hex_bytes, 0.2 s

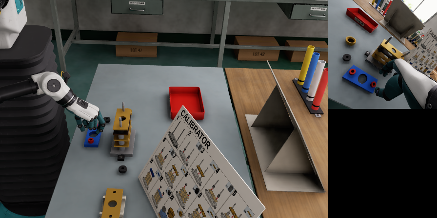R -244 806 988, 0 100 0, 100 0 -2, 40, tips 15 19 124, 24 74 125, 6 75 125, -10 40 66, -21 39 59. Base. Camera 1683, 2 58 81, 100 -3 0

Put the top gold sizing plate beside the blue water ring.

8228E063380080080047A8007C0800800840800800840800800800800800800800800800800
